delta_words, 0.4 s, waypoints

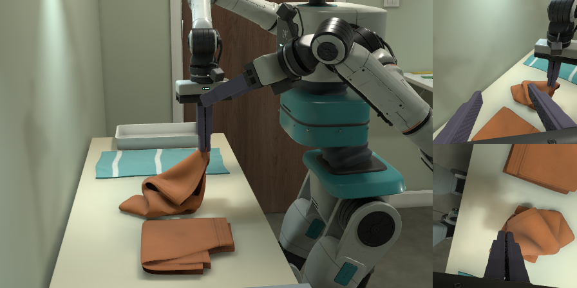R -30 423 1309, 1 100 0, -96 1 -27, 3. L 11 238 1064, -70 47 54, 61 0 79, 81. Base. Camera 1344, 0 30 95, 100 0 0

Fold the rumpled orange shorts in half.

R left 3 up 12 away 1 cw 3 close 1 L right 0 tipaway 0 B500500500
